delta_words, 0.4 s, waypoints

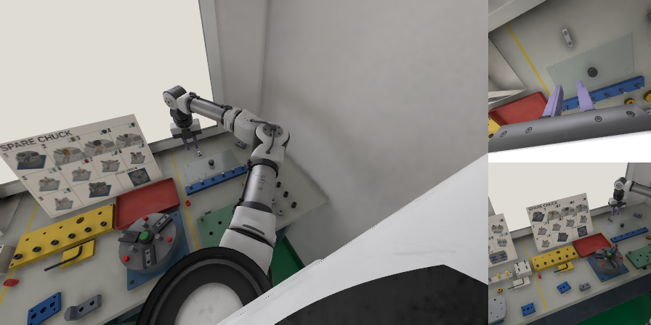R -230 493 530, 0 100 -1, 95 0 30, 26. Base. Head -26 49. Camera 1475, 0 75 66, 100 0 0

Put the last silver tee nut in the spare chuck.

R left 8 down 26 away 60 ccw 9 B500500500
